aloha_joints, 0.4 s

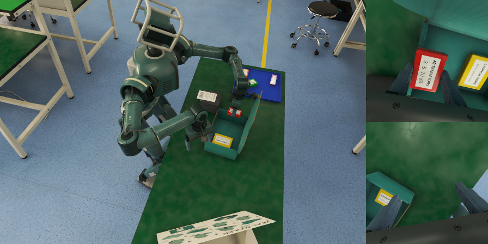R joints 105 65 -90 117 -82 96 -88, 405 -277 211, 9 0 -100, -64 -77 -6, 100. L joints 83 26 -80 92 84 -97 70, 481 89 119, 0 1 -100, 9 -100 -1, 49. Torso joints 331. Base. Camera 623 -989 1215, -26 60 -76, 91 42 3
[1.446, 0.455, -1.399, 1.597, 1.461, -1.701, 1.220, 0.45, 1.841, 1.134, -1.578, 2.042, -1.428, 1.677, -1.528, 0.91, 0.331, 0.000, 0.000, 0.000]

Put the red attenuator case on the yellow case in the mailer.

[1.463, 0.123, -1.436, 1.369, 1.441, -1.666, 1.305, 0.41, 1.841, 1.134, -1.578, 2.043, -1.428, 1.676, -1.527, 0.91, 0.332, 0.000, 0.000, 0.000]
